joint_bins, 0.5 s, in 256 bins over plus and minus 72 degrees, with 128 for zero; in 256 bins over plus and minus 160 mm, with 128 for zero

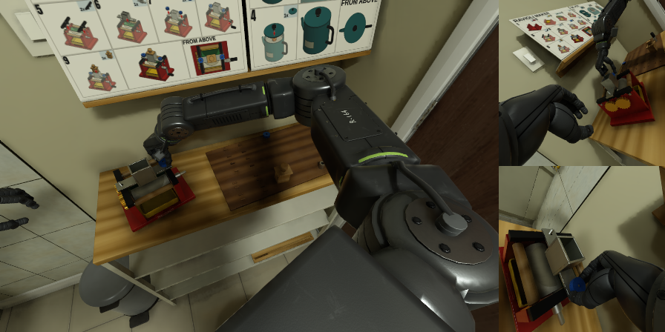R joints 85 39 -98 96 61 -49 39, 590 -106 140, 1 -2 -100, 88 47 0, 14, tips 14 22 105, 12 58 106, 5 38 58, -9 35 52, -18 34 48. L joints 76 62 -87 95 134 -30 -59, 568 184 199, 23 -39 -89, -45 77 -45, 20, tips 12 -23 104, 18 -56 105, 3 -55 105, -10 -56 102, -23 -58 92. Torso joints 739. Base. Head -38 50. Camera 116 -47 605, 51 -40 -76, -62 -79 0

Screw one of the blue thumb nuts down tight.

128 128 128 128 128 128 128 37 114 131 128 141 126 128 128 128 128 128 128 128 128 128 128 128 128 128 128 128 128 128 64 128 128 128 128 128 128 128 128 128 128 128 128 128 128 128 128 128 128 128 128 128
